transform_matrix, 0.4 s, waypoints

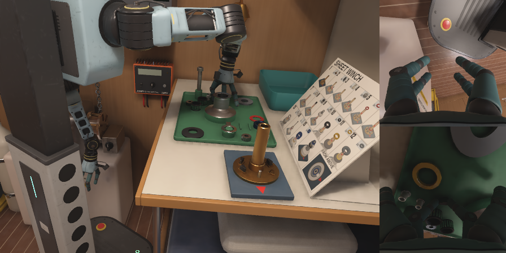R 546 -253 900, -13 6 -99, -43 -90 0, 112, tips 19 -92 115, 19 92 115, -19 15 132, -19 -16 132. L 159 202 462, -20 2 -98, -90 -40 18, 46, tips 19 31 131, 19 -31 131, -19 -31 131, -19 31 131. Base. Camera -471 -746 1358, 75 47 -47, 55 -83 5
right matrix: 0.893 -0.433 -0.127 0.546 -0.429 -0.902 0.058 -0.253 -0.140 0.002 -0.990 0.900; gripper: 0.112; thumb: 0.019 -0.092 0.115; index: 0.019 0.092 0.115; middle: -0.019 0.015 0.132; ring: -0.019 -0.016 0.132
left matrix: 0.385 -0.901 -0.200 0.159 -0.918 -0.397 0.021 0.202 -0.098 0.175 -0.980 0.462; gripper: 0.046; thumb: 0.019 0.031 0.131; index: 0.019 -0.031 0.131; middle: -0.019 -0.031 0.131; ring: -0.019 0.031 0.131
base: 0.000 0.000 0.000

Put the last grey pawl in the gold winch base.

right matrix: 0.893 -0.433 -0.127 0.546 -0.429 -0.902 0.058 -0.253 -0.139 0.002 -0.990 0.906; middle: -0.019 0.007 0.131; ring: -0.019 -0.006 0.130
left matrix: 0.385 -0.901 -0.201 0.159 -0.918 -0.397 0.020 0.202 -0.098 0.176 -0.979 0.462; gripper: 0.047; index: 0.019 -0.031 0.132; middle: -0.019 -0.031 0.132; ring: -0.019 0.032 0.132
